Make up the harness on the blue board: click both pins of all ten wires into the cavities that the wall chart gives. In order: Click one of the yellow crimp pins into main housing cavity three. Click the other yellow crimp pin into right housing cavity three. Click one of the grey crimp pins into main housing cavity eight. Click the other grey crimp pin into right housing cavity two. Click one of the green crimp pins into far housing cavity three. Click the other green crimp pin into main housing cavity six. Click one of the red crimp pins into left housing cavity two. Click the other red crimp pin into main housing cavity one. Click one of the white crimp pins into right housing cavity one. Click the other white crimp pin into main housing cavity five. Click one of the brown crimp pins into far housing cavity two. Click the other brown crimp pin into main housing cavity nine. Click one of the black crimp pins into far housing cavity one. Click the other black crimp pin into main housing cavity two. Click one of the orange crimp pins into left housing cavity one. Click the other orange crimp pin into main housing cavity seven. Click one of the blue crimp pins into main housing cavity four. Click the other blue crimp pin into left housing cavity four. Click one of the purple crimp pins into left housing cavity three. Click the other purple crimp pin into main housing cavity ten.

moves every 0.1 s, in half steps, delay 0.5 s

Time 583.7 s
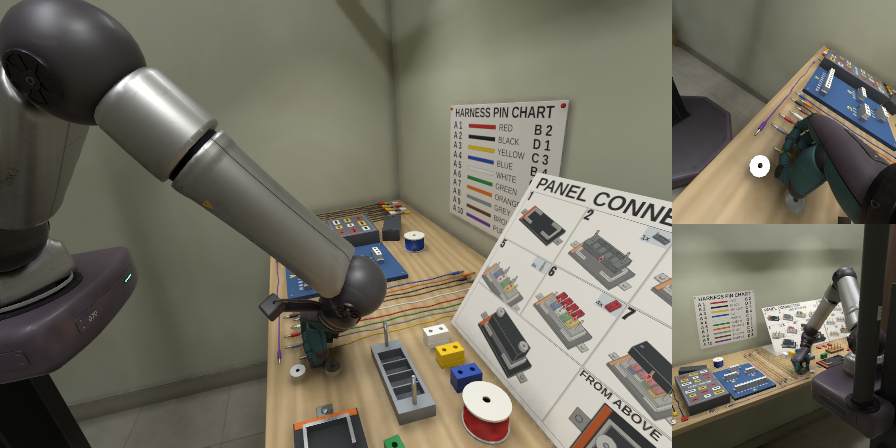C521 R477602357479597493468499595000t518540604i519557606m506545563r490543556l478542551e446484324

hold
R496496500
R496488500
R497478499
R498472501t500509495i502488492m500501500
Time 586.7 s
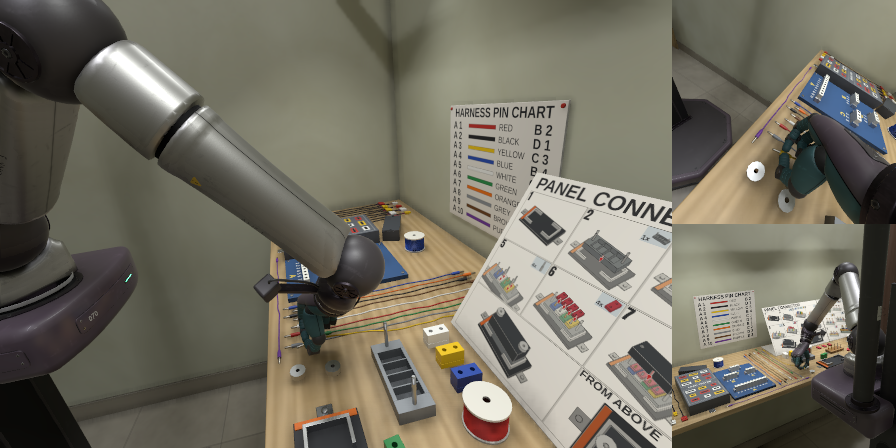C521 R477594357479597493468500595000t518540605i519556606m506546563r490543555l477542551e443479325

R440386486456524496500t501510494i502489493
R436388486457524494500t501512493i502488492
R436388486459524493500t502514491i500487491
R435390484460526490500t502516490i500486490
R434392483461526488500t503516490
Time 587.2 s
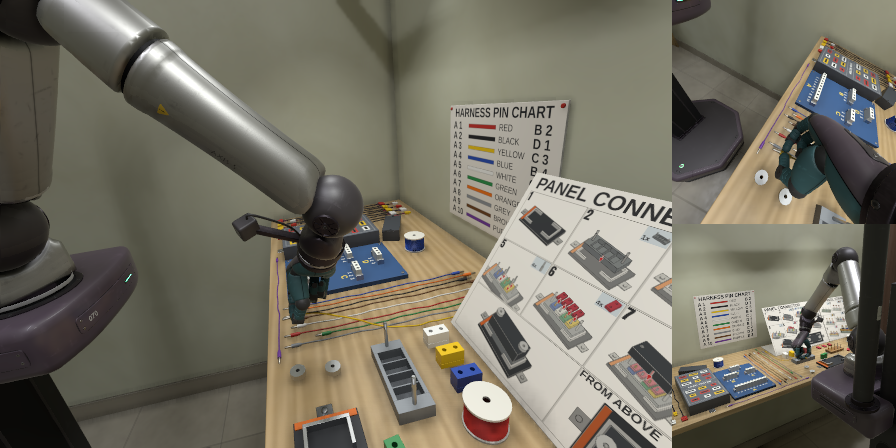C521 R473579356477595479476515596000t517540606i519556606m506546563r490543555l478542551e434464333

R432400483465526486500
R434410487468524484500
R443430507472522482500
R456452534471522481500
R481486567472524478500
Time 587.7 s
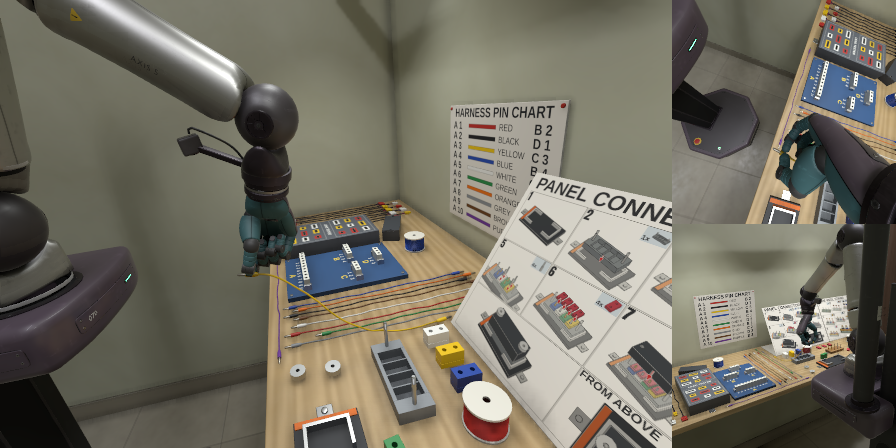C521 R460553352476585454496547588000t517539606i520555606m506546563r490543556l478542551e410446345

R503514591470526474500
R521532605473526471500
R526540611474526468500t503513492i501489493r500500499
R527540613477526465500t503508495i501493496m500500499
R526540611478524464500t502509494
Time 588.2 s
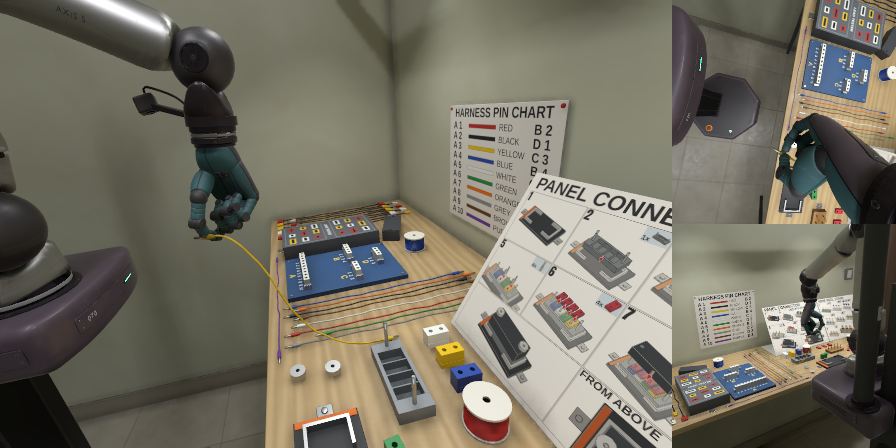C521 R448538352477576439517564575000t517539606i520555606m506546563r490543556l478542551e384438351

R527540609481524460500t502511493i499491494
R526540607483522459500t502510494i500492495
R526540605484522457500t503511493i501491494
R523538604486520456500t503513491i502490493m500500501
R525536603488520455500t503513492i502490494
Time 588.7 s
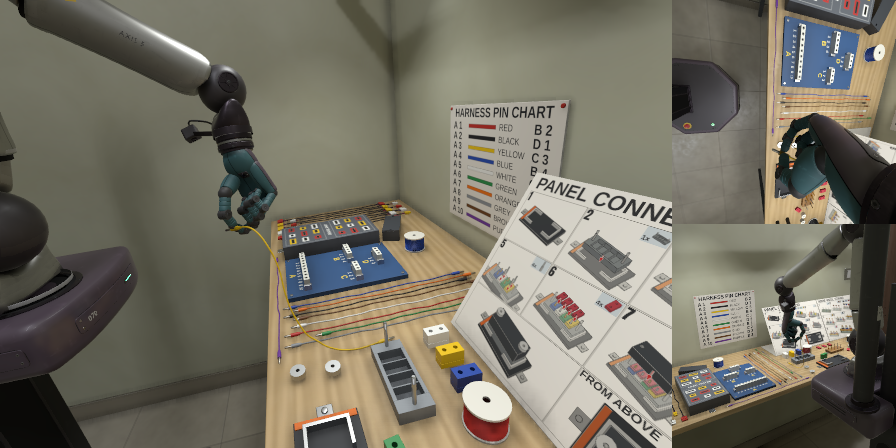C521 R452544374480568429544571555000t517539606i521555606m506546562r490543556l478542551e389439354

R524536602489518454500t503514491
R523536600491516453500t502512493i499491495
R521536596493514452500t501511494i499492497
R520536594495512452500t501511493i499490495
R520538590495512452500t500500502i500498502m500498512r500497511l501497509
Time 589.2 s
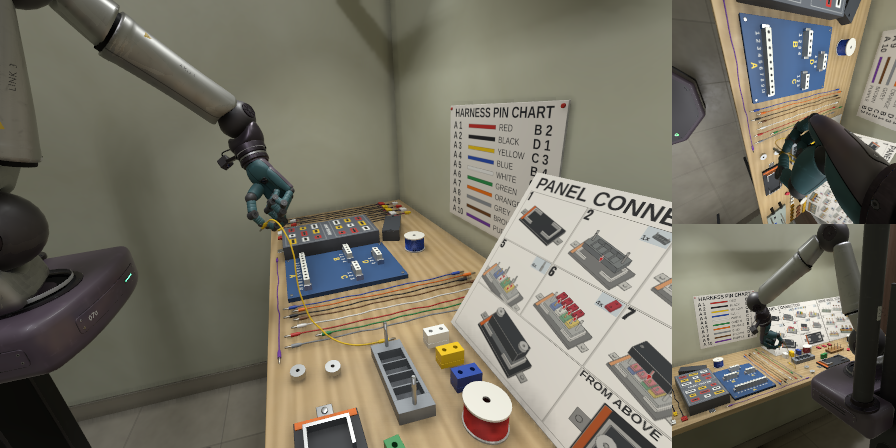C521 R458552396487563423570560538000t518539606i520555606m506546562r490543555l478542551e403445368

R519550582495510452500t501501500i500499501m500498511r500497510
R516562572497510451500t502509495i501493496m500499506r500498506l501499505
R510558549497506461500t503517488i503486490m500500497r500501498l500501498
Rt502514491i502488493m500500497r500500497l501501497
R501514506499500489500t502508495i501493496m500500497r500500497l501501498
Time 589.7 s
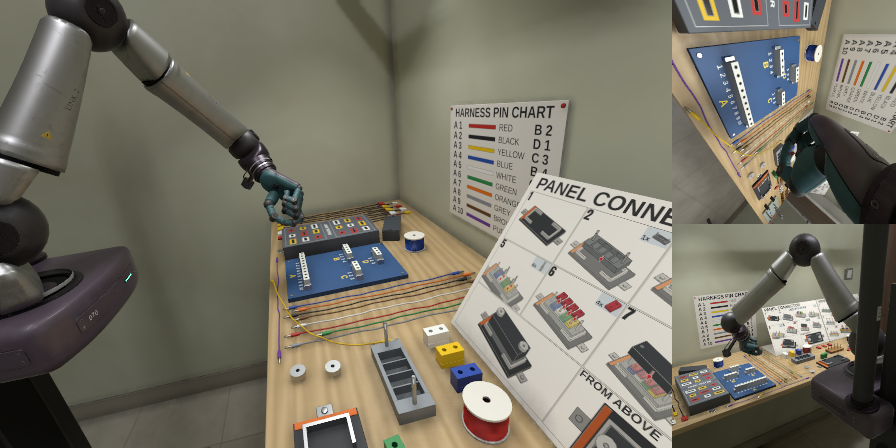C521 R464559417499561421590535526000t517543605i520553606m506545563r490543556l478542551e409455389

R499502498t501503498i500497499m500500497r500500497l501501498
Rt500500499i499501500l500500498
Rm500500497r500501497l500500498
Ri500501500m500501498
Rt501501499m500501500r500501500
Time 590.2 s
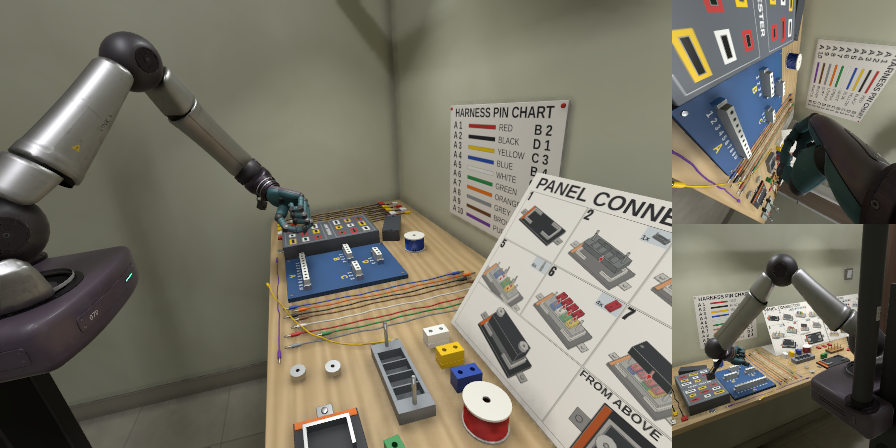C521 R467570429510557419597511520000t517543606i520552607m506543569r490541562l479540556e409469408

Rm500500502l500500501
Ri500499500r500500502
Rt501507496i501493497l500500502
R499498498t502514491i502487492r499500500l501500500
Rt502514491m500500497r500501497l500501498
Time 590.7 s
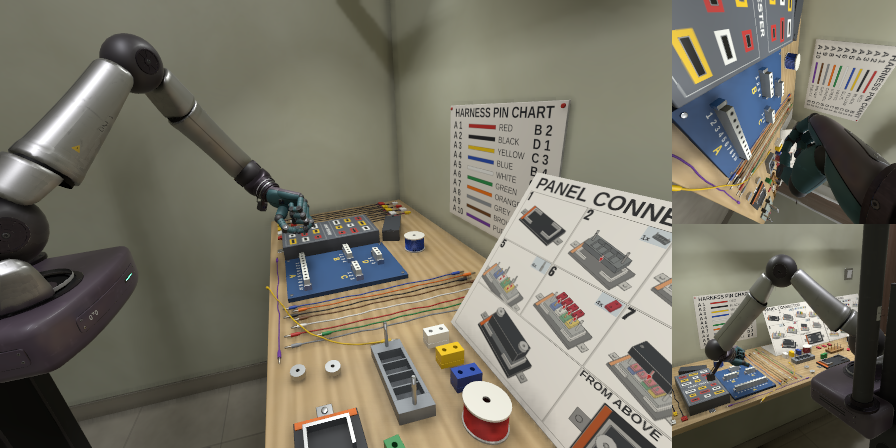C521 R467570429511557419598510520000t517542606i519554607m506544565r490541558l479540553e409469409

Rt502509494i501493495
R478506491503504496500t501507495i501495496m500500498r500500499l500500499
R442520476510512493500t500499498i500501499m500500504r500498503l500500502
R416532467517516485500t500491500i499509501m500500506r500499504l501497504
R411536462526514476500t500487502i498511503m500501507r500499503l501498506
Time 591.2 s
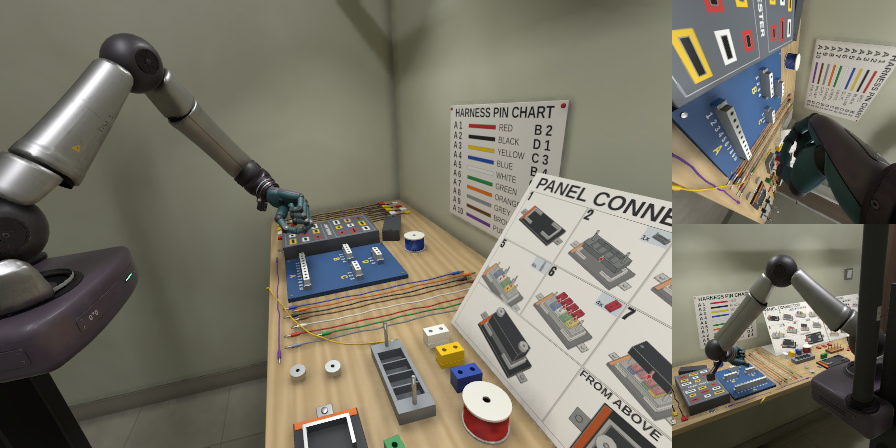C521 R467570429511557419597510520000t517542605i520552606m506544567r490541560l479540554e409469409

R425538467530508470500t500490502i498509502m500500506r500500502
R442538472533502467500i499504501r500500502
R458538476532496465500t500499500r500500502
R466538479534494464500t500501500i500499500r500500502l500500501
R473536480534490464500r500500502
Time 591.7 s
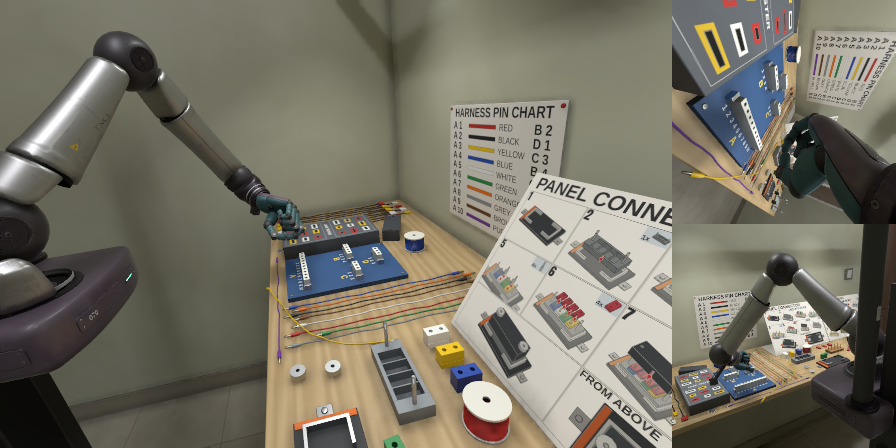C521 R458574425509562422599503515000t517538604i520557606m506544569r490541561l479540555e406468409

R476534483534488464500r500500502e462526536
R480532485532488465500r500500502
R483532488532486465500
R486536489530486466500
R489548490527486469500
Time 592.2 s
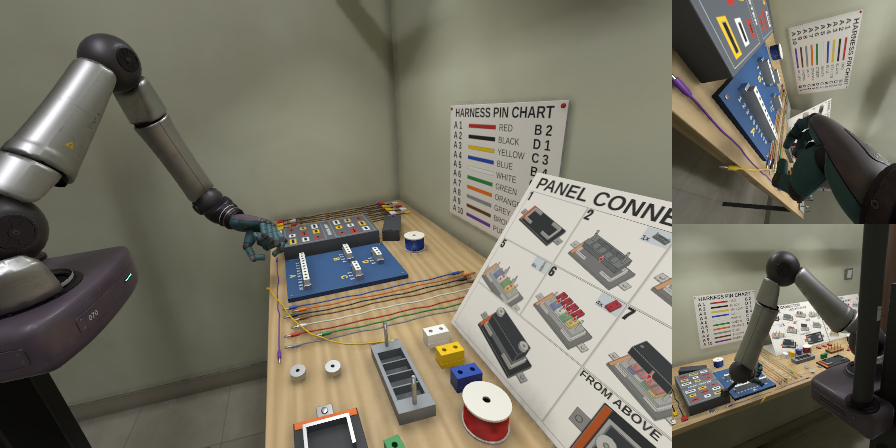C521 R448582421526574438596476513007t517531606i518563608m506543574r490540564l479539559e397467413

R490546494520490477500
R496532495513494485500
hold
hold
Rt500501500
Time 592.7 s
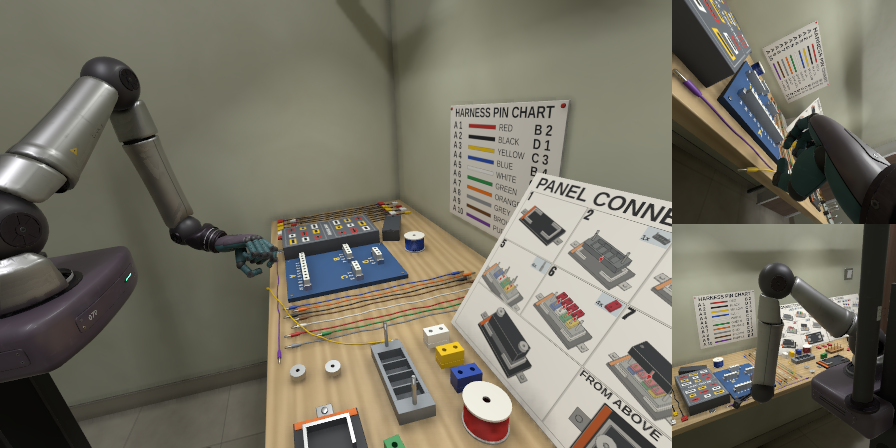C521 R446590419550576459586450513006t517532606i518563608m506543574r490540566l479539560e389475421

hold
hold
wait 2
R498498496
hold
hold
